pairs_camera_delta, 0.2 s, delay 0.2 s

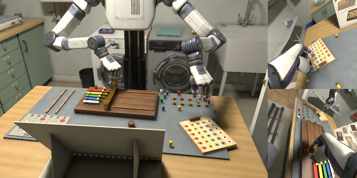R -99 -47 1218, 2 88 48, 79 28 -55, 12, tips 15 28 124, 15 65 125, 6 45 63, -10 43 56, -22 42 51. L 268 37 969, 2 87 48, -30 -46 84, 12, tips 11 -26 124, 21 -72 125, 6 -34 78, -12 -67 121, -18 -33 68. Base. Camera 1490, -2 -88 -48

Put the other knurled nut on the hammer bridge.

R: position x=+0 y=+4 z=+2 grip=-12 thumb thumb_x=+2 thumb_y=+17 thumb_z=-5 index index_x=+3 index_y=-16 index_z=-5 middle middle_x=+0 middle_y=+0 middle_z=+1 ring ring_x=+0 ring_y=+0 ring_z=+0 little little_x=+0 little_y=+0 little_z=+0 | L: position x=+0 y=+0 z=+0 grip=-1 thumb thumb_x=+0 thumb_y=+0 thumb_z=+0 index index_x=+0 index_y=+0 index_z=+0 middle middle_x=+0 middle_y=+0 middle_z=+0 ring ring_x=+0 ring_y=+0 ring_z=-1 little little_x=+0 little_y=+0 little_z=+0 | base forward=+0 left=+0 turn_left=+0.0
